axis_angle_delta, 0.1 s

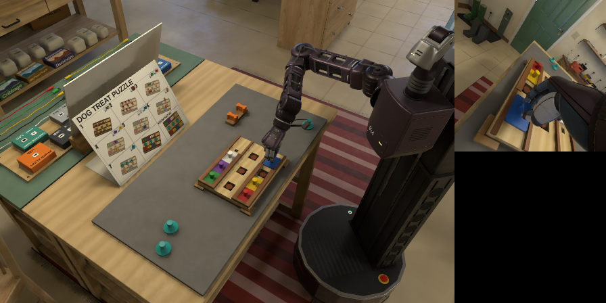R 425 -101 71, 3 3 -100, 77 63 4, 10, tips 13 28 104, 20 52 105, 5 51 105, -8 35 47, -18 34 43. Base. Camera 783 797 1120, -14 -67 -73, -98 20 0

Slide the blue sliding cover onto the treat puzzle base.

position: 0.3 0.3 0.0; rotation: -0.11 -0.97 0.21 0.1; gripper: 0.0; thumb: 0.2 1.9 -0.7; index: -0.2 -1.0 -0.4; middle: 0.0 -0.9 -0.4; ring: 0.0 0.0 0.0; little: 0.0 0.0 0.0
base: 0.0 0.0 0.0
